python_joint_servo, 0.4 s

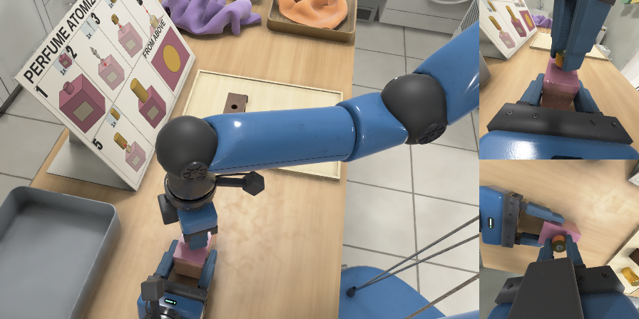R joints -34 38 63 0 -100 -1, 551 104 94, 0 0 -100, 58 -81 0, 27. L joints 15 27 39 72 -95 65, 550 121 44, 4 -97 -24, -100 -5 0, 56. Torso joints 758. Base. Camera 423 382 703, 13 -58 -80, -96 -29 5
right.servo_j([-0.596, 0.656, 1.093, -0.002, -1.752, -0.023])
right.gripper.move(0.027)
left.servo_j([0.258, 0.477, 0.688, 1.263, -1.664, 1.127])
left.gripper.move(0.056)
torso.move(0.758)
base.move(0.000, 0.000, 0.000)

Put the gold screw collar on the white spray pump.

right.servo_j([-0.596, 0.658, 1.089, -0.001, -1.751, 0.225])
right.gripper.move(0.023)
left.servo_j([0.257, 0.476, 0.689, 1.263, -1.663, 1.128])
left.gripper.move(0.050)
